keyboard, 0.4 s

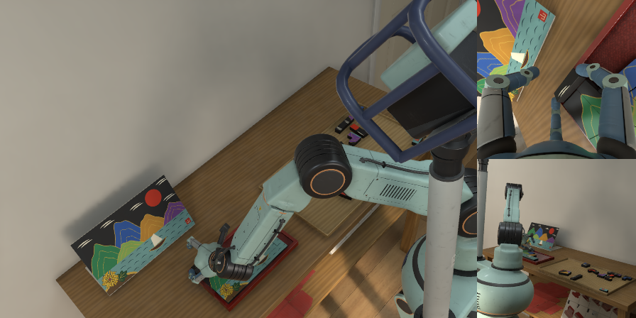R -272 1171 730, -51 67 53, 47 74 -48, 69, tips 0 -39 146, 39 20 147, -39 21 147. Base. Camera 1221, -10 73 68, 99 13 0

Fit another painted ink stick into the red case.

> z7 thumb 0 -9 1 index 9 5 1 middle -9 4 1
